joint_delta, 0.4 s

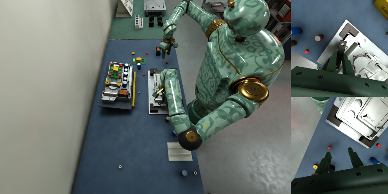R joints 109 68 -102 134 -120 103 -102, 358 -270 127, -1 1 -100, 70 71 0, 50. L joints 85 36 -78 122 126 -124 -29, 394 121 112, 0 1 -100, 41 -91 -1, 17. Torso joints 307. Base. Camera 504 557 819, 1 -55 -84, -100 0 -1

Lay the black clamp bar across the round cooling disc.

R533695482488459558269496 L496338515393510447356491 T498 B500500500
